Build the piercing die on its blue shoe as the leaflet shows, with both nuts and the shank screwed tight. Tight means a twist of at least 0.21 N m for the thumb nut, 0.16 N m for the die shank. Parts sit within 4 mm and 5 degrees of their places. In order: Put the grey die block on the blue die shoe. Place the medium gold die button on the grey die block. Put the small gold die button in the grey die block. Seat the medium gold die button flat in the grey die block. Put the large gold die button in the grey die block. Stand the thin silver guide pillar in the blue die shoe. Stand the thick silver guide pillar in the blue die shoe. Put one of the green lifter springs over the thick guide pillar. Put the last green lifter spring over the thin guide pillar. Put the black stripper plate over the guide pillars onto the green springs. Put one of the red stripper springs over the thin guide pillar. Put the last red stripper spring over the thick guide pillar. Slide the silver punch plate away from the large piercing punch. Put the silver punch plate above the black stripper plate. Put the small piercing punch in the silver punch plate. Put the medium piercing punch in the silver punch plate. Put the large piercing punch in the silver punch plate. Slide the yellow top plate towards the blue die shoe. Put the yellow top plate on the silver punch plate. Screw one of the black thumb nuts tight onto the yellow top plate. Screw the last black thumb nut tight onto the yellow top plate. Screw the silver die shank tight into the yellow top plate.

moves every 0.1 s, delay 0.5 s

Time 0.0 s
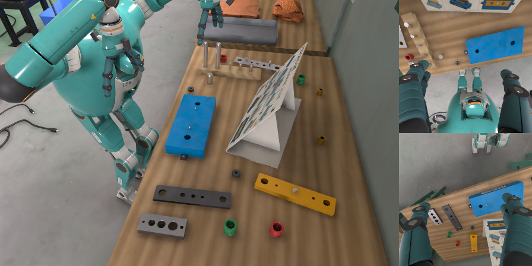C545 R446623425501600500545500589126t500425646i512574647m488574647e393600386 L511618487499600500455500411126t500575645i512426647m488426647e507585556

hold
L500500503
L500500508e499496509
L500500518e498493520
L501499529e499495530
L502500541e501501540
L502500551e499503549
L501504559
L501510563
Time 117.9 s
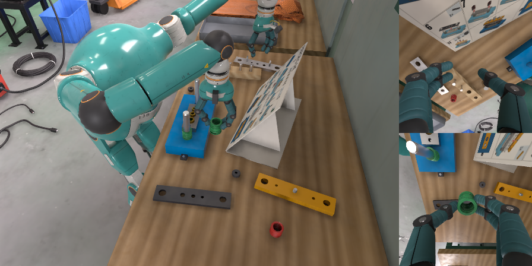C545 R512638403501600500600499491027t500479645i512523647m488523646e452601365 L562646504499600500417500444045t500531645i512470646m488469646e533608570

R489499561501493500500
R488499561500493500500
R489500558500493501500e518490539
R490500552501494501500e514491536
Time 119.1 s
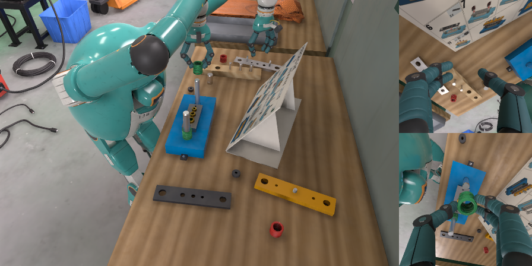C545 R499640472499600500598501518027t500479645i512523647m488523646e474592402 L562646504499600500417500444045t500531645i512470646m488469646e533608570

hold
R500504500500500499500
R499509500
R499513500501500499500
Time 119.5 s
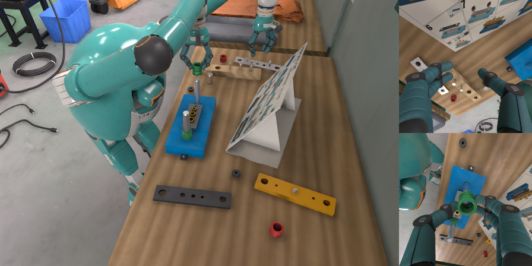C545 R499642473499600500598500518027t500479645i512523647m488523646e475593403 L562646504499600500417500444045t500531645i512470646m488469646e533608570

R499515500
R499514500501500499500
R499513501
R500517500
R500523500
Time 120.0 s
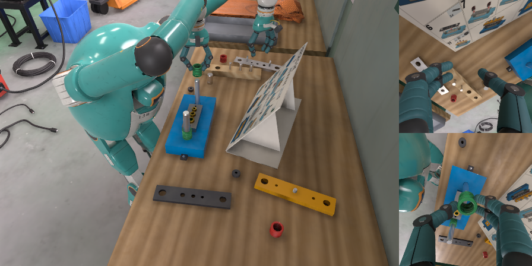C545 R499644473500600500598500518027t500479645i512523647m488523646e475594403 L562646504499600500417499444045t500531645i512470646m488469646e533608570

R500529500e505512499
R500532500e505513498
R500534500e506516498
R500533500e506516499
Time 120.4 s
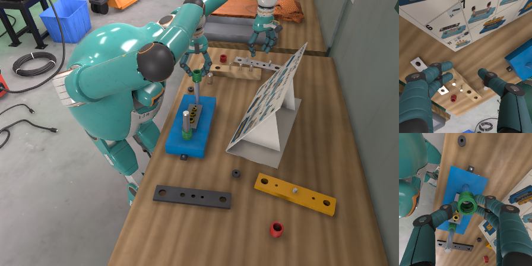C545 R499651474502600502598498518027t500479645i512523647m488523646e476597401 L562646504499600500417499444045t500531645i512470646m488469646e533608570

R500529500e505514499
R500523500e504510500
R500517500
R500511500
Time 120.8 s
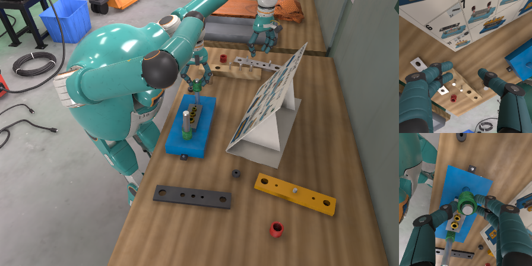C545 R499664473501600502598498518027t500479645i512523647m488523646e479604400 L562646504499600500417500444045t500531645i512470646m488469646e533608570

Rt500512496i500488496m500489497
hold
hold
R500500500t500509498i500491498m500493499
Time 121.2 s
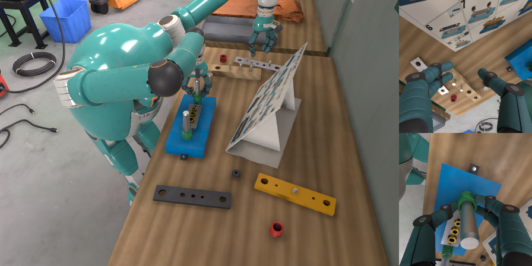C545 R499676473501600502598498518027t500479645i512523647m488523646e481609401 L562646504499600500417499444045t500531645i512470646m488469646e533608569

Rt500496502i500505502m500507503
Rt500471505i500526505m500528505
Rt500459504i500541503m500539503
Rt500455499i500538500m500537499
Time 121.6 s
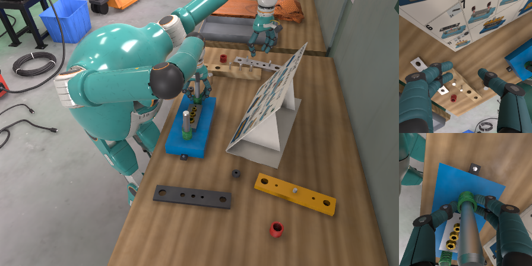C545 R499678473501600502598498518027t500479645i512523646m488523646e481610401 L562646504499600500417499444045t500531645i512470646m488469646e533608570

Ri500527496m500525496
Rt500484495i500517495m500517495
Rt500491497i500510497m500510497
hold
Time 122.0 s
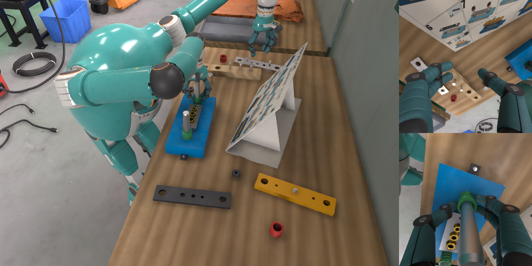C545 R499678473501600502598498518054t500465650i512535651m488537651e481610401 L562646504499600500417499444045t500531645i512470646m488469646e533608569

Rt500506499i500493500m500492500
R500498500t500512500i500489500m500488500
Ri500489500m500489500
Rt500510499i500491499m500490499
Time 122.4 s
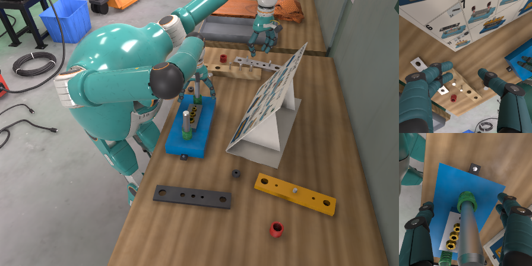C545 R499678473501600502598498518122t500429647i512568648m488568648e481610401 L562646504499600500417499444045t500531645i512470646m488469646e533608569

Rt500507499i500490499m500489499
Rt500506500i500490500m500489500
R500497500t500506500i500489500m500488500
R500493500t500507500i500488498m500488496
